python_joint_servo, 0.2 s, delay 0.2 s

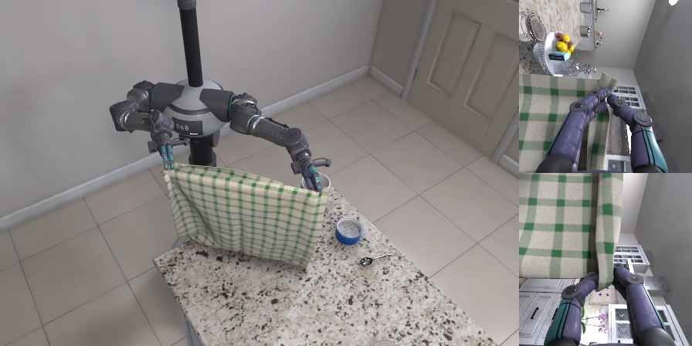R joints 110 -2 105 56 -139 -42 47, 508 97 1360, 89 46 -3, -2 10 99, 0, tips 0 -6 97, 8 3 98, -8 4 99. L joints 123 6 -80 51 125 -33 114, 508 481 1359, 89 45 -4, 3 1 100, 0, tips 0 7 97, 8 -1 99, -8 -2 96. Torso joints 404. Camera 1253 469 2186, -68 -12 -73, -19 98 1
right.servo_j([1.928, -0.037, 1.834, 0.978, -2.431, -0.734, 0.816])
right.gripper.move(0.000)
right.move_thumb(0.000, -0.006, 0.097)
right.move_index(0.008, 0.003, 0.098)
right.move_middle(-0.008, 0.004, 0.099)
left.servo_j([2.143, 0.105, -1.402, 0.884, 2.183, -0.570, 1.985])
left.gripper.move(0.000)
left.move_thumb(0.000, 0.007, 0.097)
left.move_index(0.008, -0.001, 0.099)
left.move_middle(-0.008, -0.002, 0.096)
torso.move(0.404)

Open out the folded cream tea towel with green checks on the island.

right.servo_j([1.761, -0.132, 1.771, 0.712, -2.530, -0.483, 0.806])
right.move_thumb(0.000, 0.009, 0.090)
right.move_index(0.008, -0.010, 0.092)
right.move_middle(-0.008, -0.010, 0.092)
left.servo_j([1.911, 0.236, -1.318, 0.560, 2.247, -0.330, 2.024])
left.move_thumb(0.000, -0.008, 0.089)
left.move_index(0.008, 0.012, 0.092)
left.move_middle(-0.008, 0.006, 0.093)
